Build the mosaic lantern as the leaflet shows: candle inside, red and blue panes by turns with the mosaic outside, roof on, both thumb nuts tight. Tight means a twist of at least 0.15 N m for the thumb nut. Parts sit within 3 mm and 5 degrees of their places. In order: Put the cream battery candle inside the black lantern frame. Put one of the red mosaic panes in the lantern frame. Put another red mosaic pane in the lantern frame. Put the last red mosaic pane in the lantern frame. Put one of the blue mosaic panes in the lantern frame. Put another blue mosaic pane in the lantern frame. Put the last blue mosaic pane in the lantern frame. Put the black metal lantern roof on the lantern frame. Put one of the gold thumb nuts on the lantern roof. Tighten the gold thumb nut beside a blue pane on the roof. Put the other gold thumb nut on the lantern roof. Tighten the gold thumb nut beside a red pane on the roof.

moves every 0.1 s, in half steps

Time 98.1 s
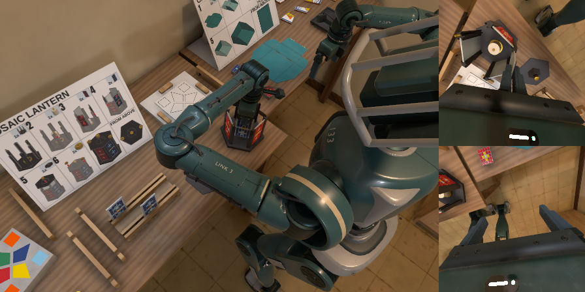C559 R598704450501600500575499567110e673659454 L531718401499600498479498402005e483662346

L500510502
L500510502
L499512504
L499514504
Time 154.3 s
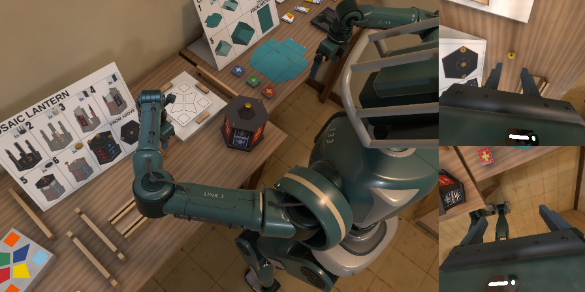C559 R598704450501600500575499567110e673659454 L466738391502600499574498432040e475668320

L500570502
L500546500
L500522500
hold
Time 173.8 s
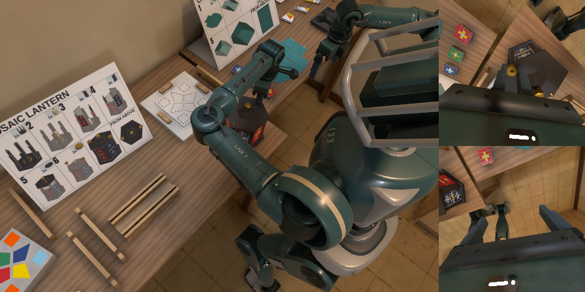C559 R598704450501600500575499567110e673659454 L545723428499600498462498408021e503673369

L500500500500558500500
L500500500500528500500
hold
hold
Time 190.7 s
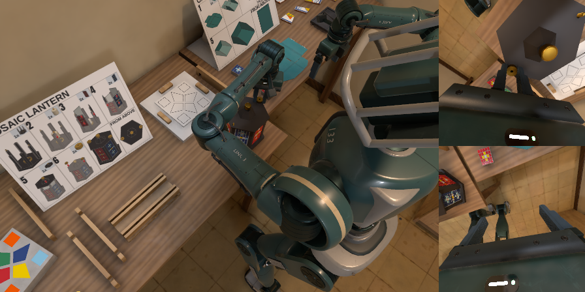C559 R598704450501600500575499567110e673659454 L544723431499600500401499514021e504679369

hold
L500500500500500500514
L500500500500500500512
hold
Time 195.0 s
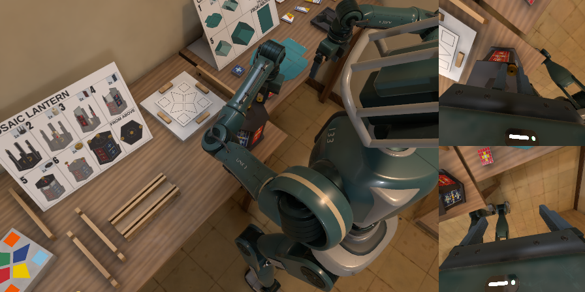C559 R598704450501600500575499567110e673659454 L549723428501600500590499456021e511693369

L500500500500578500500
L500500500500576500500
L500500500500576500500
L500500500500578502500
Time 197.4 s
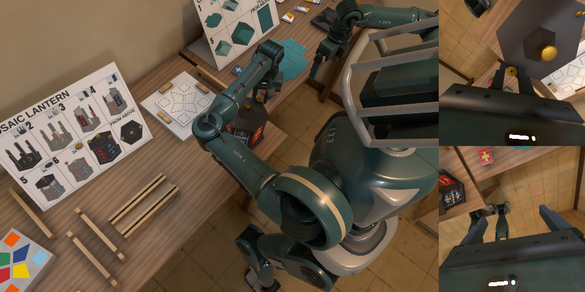C559 R598704450501600500575499567110e673659454 L544723431499600500401499514031e504681369

hold
hold
hold
L500500500500478500500
L500500500500430500500
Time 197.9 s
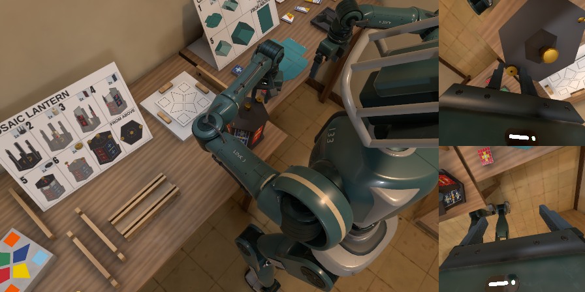C559 R598704450501600500575499567110e673659454 L544723431499600500400499500033e504681369

L500500500500396500500
L500500500500386500500
L502500502500384500500
L500500502500382500500
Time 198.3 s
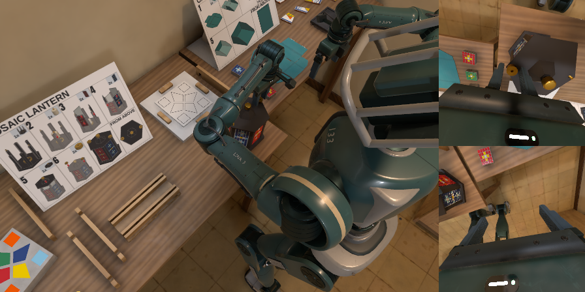C559 R598704450501600500575499567110e673659454 L545723429500600499436499423033e506684368

L500500500500382500500
L500500500500384500500
L500502500500384500500
L500500500500382500500
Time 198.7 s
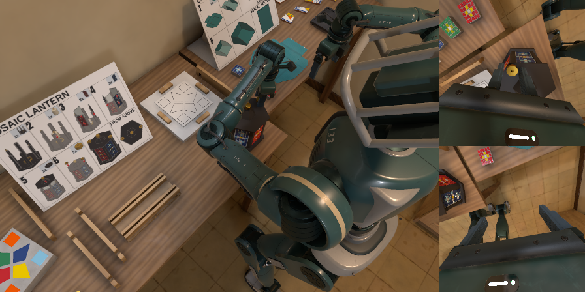C559 R598704450501600500575499567110e673659454 L546723428500600499520499402033e508689368

L502500500500382500500
L500500498500384500500
L500500498500384500500
L500500500500382500500
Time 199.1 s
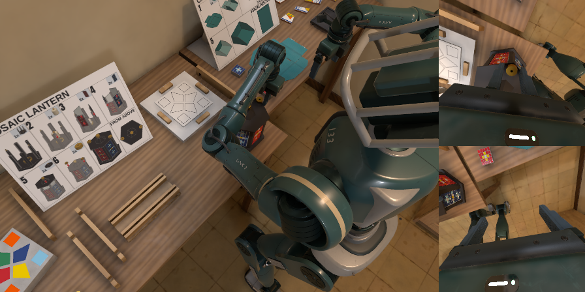C559 R598704450501600500575499567110e673659454 L549723428501600500589499455033e512694368

L500500500500406500500
L500500500500454500500
hold
hold
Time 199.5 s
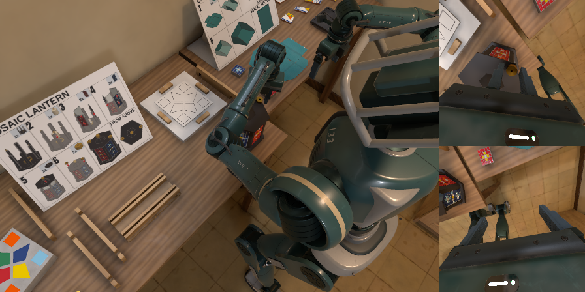C559 R598704450501600500575499567110e673659454 L549723429501600500599499486033e514697369

L500502500500500500500
hold
L498500500
hold
hold
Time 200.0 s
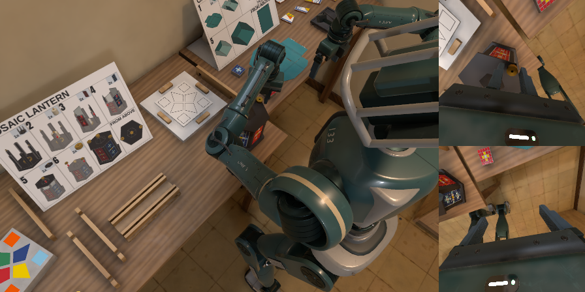C559 R598704450501600500575499567110e673659454 L549723429501600500599499486033e514697369

L500500500500500500494
hold
L500500500500500500494
hold
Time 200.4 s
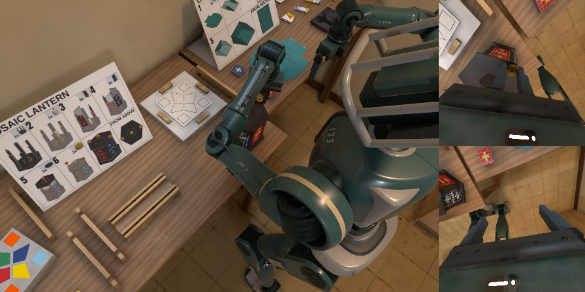C559 R598704450501600500575499567110e673659454 L549723429501600500599499486022e514697369

L500500500500500500494
hold
L500500500500500500494
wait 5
L500500500500516500500
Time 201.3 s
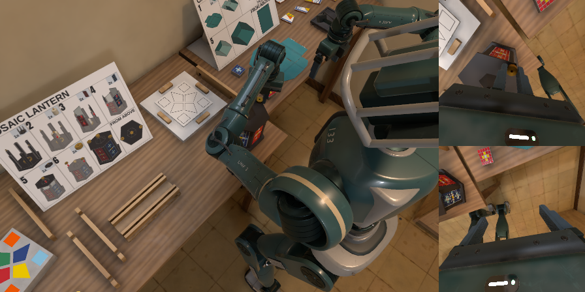C559 R598704450501600500575499567110e673659454 L549723429501600500599499484021e514697369

L500500500500546500500
L500500500500568500500
L500500500500576500500
L500500500500578500500
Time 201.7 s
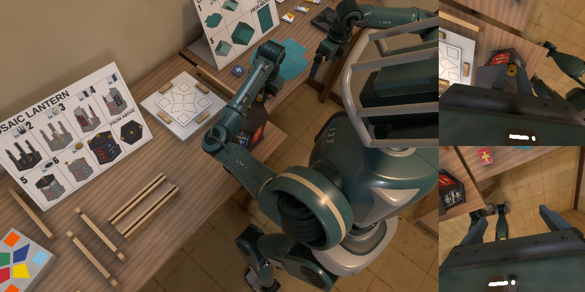C559 R598704450501600500575499567110e673659454 L548723428501600500578499438021e512694368

L500500500500578500500
L500500500500578502500
L500500500500578502500
L500500502500578500500
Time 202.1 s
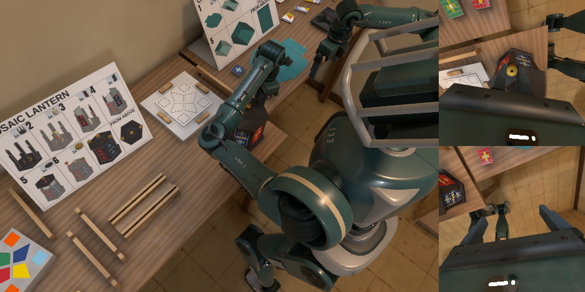C559 R598704450501600500575499567110e673659454 L547723427500600499529499404021e509691368

L500500502500578500500
L500500500500578500500
L500500500500576500500
L500500500500578500500
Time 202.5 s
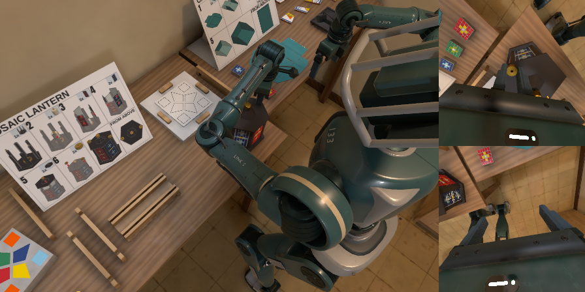C559 R598704450501600500575499567110e673659454 L545723428500600499470499404021e507688368

L500500500500578500500
L500500500500578500500
L500500500500578500500
L500500500500578500500
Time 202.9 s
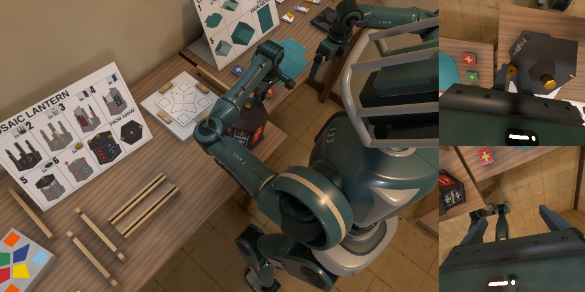C559 R598704450501600500575499567110e673659454 L544723429499600499422499438021e506685368

L500500500500578500500
L500500500500578500500
L500500500500576500500
L500500500500576500500
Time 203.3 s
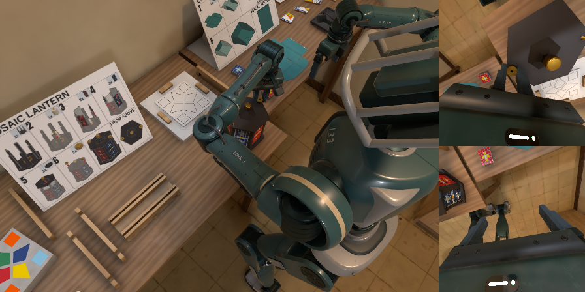C559 R598704450501600500575499567110e673659454 L544723431499600500400499492021e505683369

L500500500500562500500
L500500500500532500500
hold
hold
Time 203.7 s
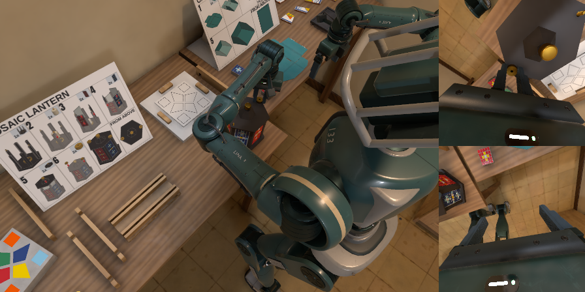C559 R598704450501600500575499567110e673659454 L544723431499600500401499514021e505681369

L500500500500500500515
L500500500500500500512
hold
hold
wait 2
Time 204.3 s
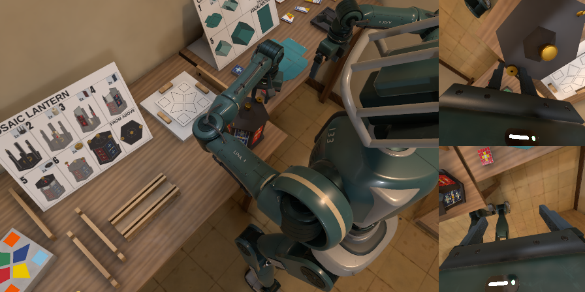C559 R598704450501600500575499567110e673659454 L544723431499600500401499514033e505681369

L500500500500478500500
L500500500500430500500
L500500500500396500500
L502500500500384500500
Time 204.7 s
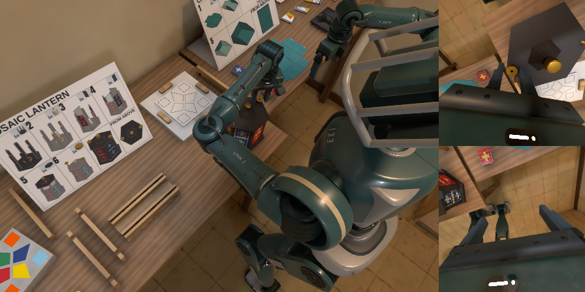C559 R598704450501600500575499567110e673659454 L544723430499600500405499468033e505684368

L502500500500384500500
L500500500500384500500
L498500500500384500500
L500500500500382500500
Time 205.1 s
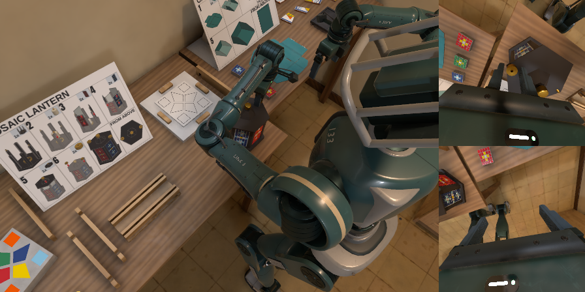C559 R598704450501600500575499567110e673659454 L545723428500600499465499406033e507688368

L502500500500382500500
L502500500500384500500
L498500500500384500500
L498500500500384500500
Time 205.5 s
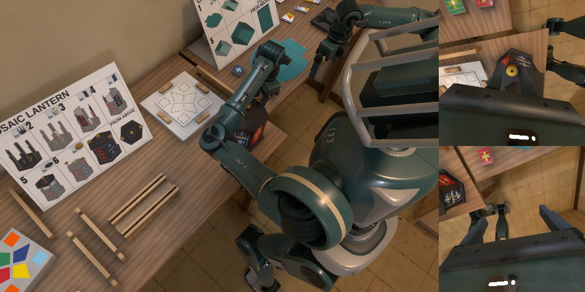C559 R598704450501600500575499567110e673659454 L547723428500600500552500415033e510693368

L500502500500384500500
L500500500500382500500
L500500500500404500500
L500500500500454500500
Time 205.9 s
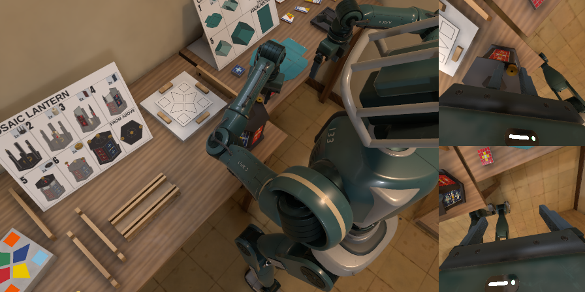C559 R598704450501600500575499567110e673659454 L549723429501600500598500481033e515698369

L500500500500488500500
hold
hold
hold
L500500500500502500494
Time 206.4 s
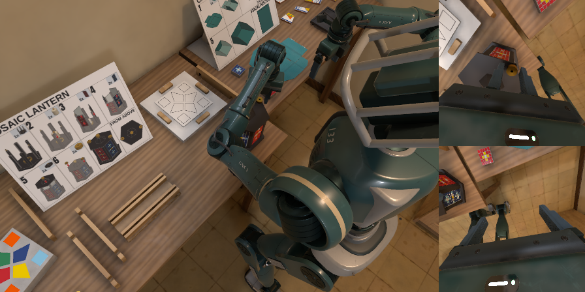C559 R598704450501600500575499567110e673659454 L549723429501600500599499486033e515698369

hold
hold
L500500500500500500494
hold
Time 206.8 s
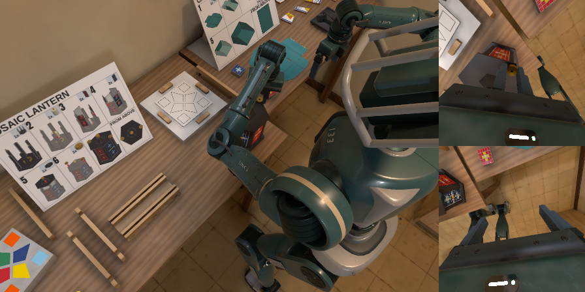C559 R598704450501600500575499567110e673659454 L549723429501600500599499486021e515698369

L500500500500500500494
hold
hold
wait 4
L500500500500514500500
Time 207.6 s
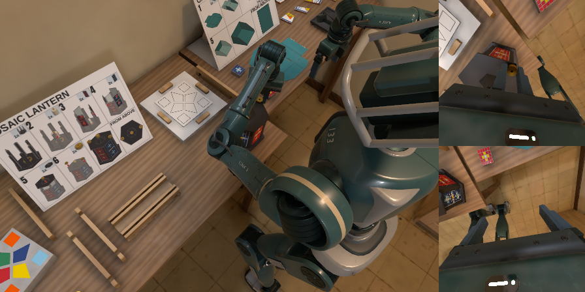C559 R598704450501600500575499567110e673659454 L549723429501600500599499484021e515698369

L500500500500546500500
L500500500500570500500
L500500500500576500500
L500500500500576500500
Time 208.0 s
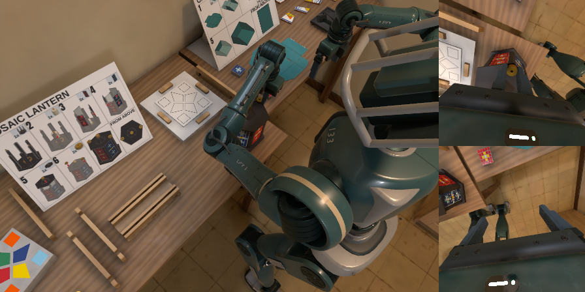C559 R598704450501600500575499567110e673659454 L548723428501600500578499438021e513696368

L500500500500578500500
L500500500500578500500
L500500500500578500500
L500500500500578502500
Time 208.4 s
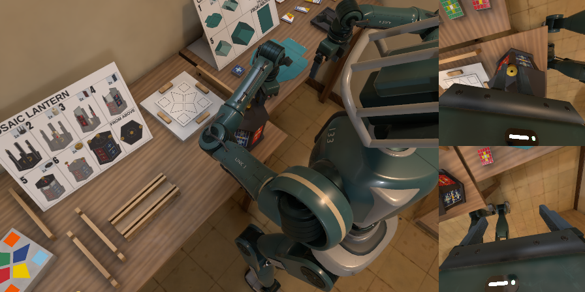C559 R598704450501600500575499567110e673659454 L547723428501600500529499404021e510692368

L500500500500578502500
L500500500500578500500
L500500500500578500500
L500500500500578500500
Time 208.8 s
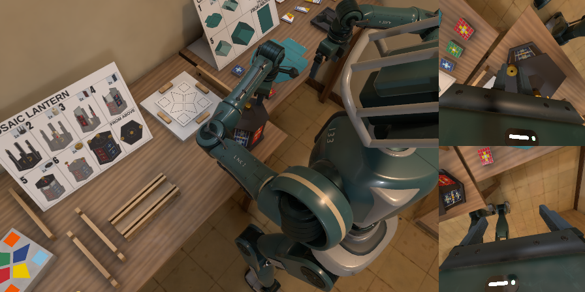C559 R598704450501600500575499567110e673659454 L545723428500600499470499405021e508689368

L500500500500578500500
L500500500500576500500
L500500500500576500500
L500500500500578500500
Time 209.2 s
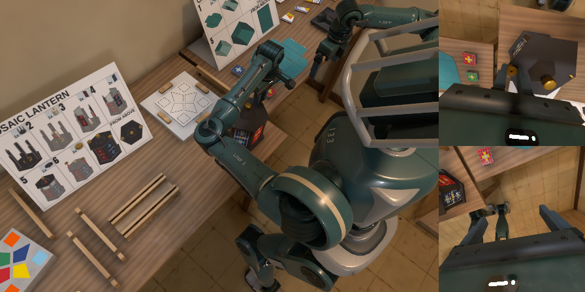C559 R598704450501600500575499567110e673659454 L544723429500600500422499438021e506686368

L500500500500578500500
L500500500500578500500
L500500500500578500500
L500500500500578500500
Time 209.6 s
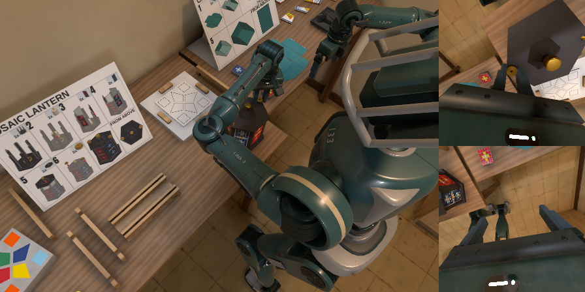C559 R598704450501600500575499567110e673659454 L544723431499600500400499493021e505683368

L500500500500562500500
L500500500500530500500
L500500500500508500500
hold
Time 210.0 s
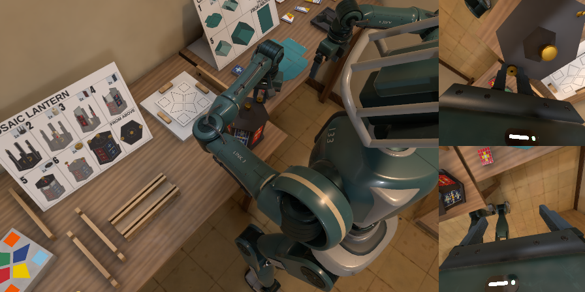C559 R598704450501600500575499567110e673659454 L544723431499600500401499514021e505682369

hold
L500500500500500500515
L500500500500500500512
hold
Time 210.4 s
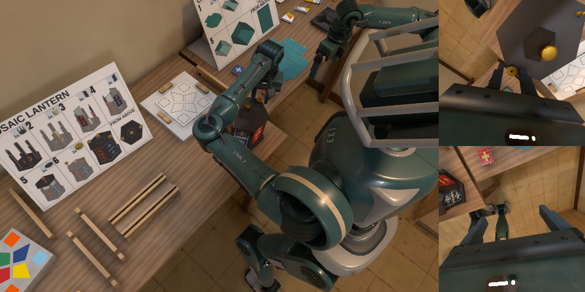C559 R598704450501600500575499567110e673659454 L544723431499600500401499514033e505682369

hold
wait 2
L500500500500478500500
L500500500500430500500
L502500500500396500500
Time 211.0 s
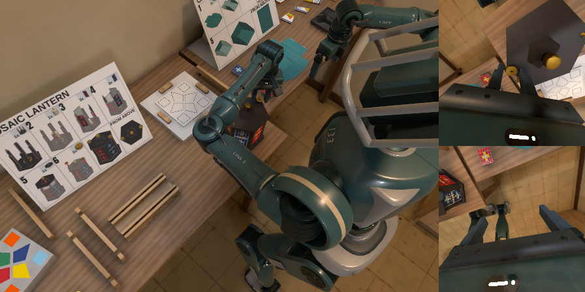C559 R598704450501600500575499567110e673659454 L544723430500600500402499479033e505683368

L500500500500386500500
L500500502500382500500
L500500502500382500500
L500500500500382500500
